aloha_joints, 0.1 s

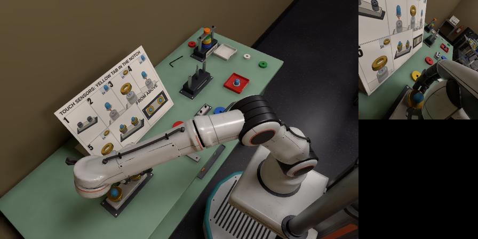R joints -50 31 76 -69 124 93, 498 346 916, 1 1 -100, 9 -100 0, 47, tips 25 32 176, 34 100 178, 9 101 178, -13 61 80, -32 59 72. Torso joints 383. Camera 134 556 1749, 35 -47 -81, -82 -57 -2
[-0.869, 0.540, 1.318, -1.207, 2.158, 1.630, 0.34, 0.025, 0.032, 0.176, 0.034, 0.100, 0.178, 0.009, 0.101, 0.178, -0.013, 0.061, 0.080, -0.032, 0.059, 0.072, 0.383]

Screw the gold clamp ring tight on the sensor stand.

[-0.869, 0.539, 1.319, -1.207, 2.157, 1.631, 0.43, 0.023, 0.026, 0.176, 0.034, 0.107, 0.178, 0.009, 0.106, 0.178, -0.014, 0.058, 0.086, -0.031, 0.057, 0.075, 0.383]
